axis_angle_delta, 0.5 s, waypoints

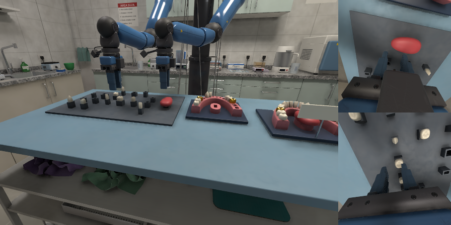R 615 -316 998, 0 0 -100, -100 0 0, 33. L 540 -117 997, 0 0 -100, 100 0 0, 33. Base. Camera 1210 59 1151, -90 -21 -38, -23 97 0

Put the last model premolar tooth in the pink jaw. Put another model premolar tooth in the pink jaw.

right position: 0.0 -0.1 -0.1; rotation: 0.91 0.41 0.03 0.1
left position: 0.1 -0.2 -0.1; rotation: 0.88 0.42 0.22 0.1
base: 4.1 -8.6 0.1
